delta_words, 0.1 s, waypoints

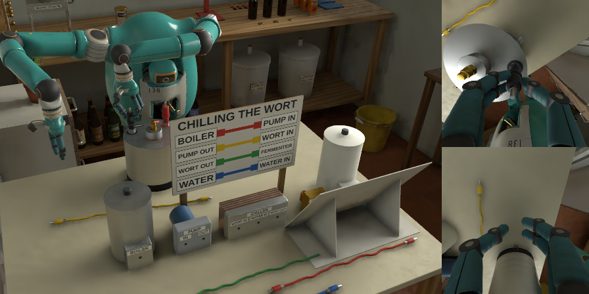R -524 903 1325, 0 100 0, -49 0 87, 21, tips 0 -20 146, 12 19 147, -12 18 146. L -308 836 1473, 3 100 4, -96 2 28, 14, tips 0 16 145, 12 -15 146, -12 -16 146. Base. Camera 1877, 1 55 84, 100 -2 0

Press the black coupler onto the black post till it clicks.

R down 1 tipleft 1 open 1t500500500i500500500m500500500 L up 5 tipaway 0 close 13t500477489i500517493m500519492 B500500500
